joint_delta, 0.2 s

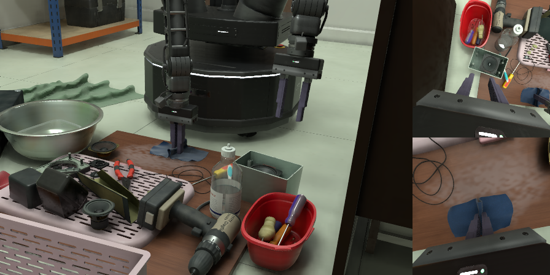R joints -32 85 -14 90 -11 15 40, 429 25 29, 0 0 -100, 1 -100 0, 7. L joints 12 36 -17 105 -6 21 -26, 518 378 234, 21 -2 -98, -7 -100 0, 40. Torso joints 12. Camera 1575 596 615, -85 -35 -39, -40 92 3

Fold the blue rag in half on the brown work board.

R493472501525501505498497 L501499501500500501499500
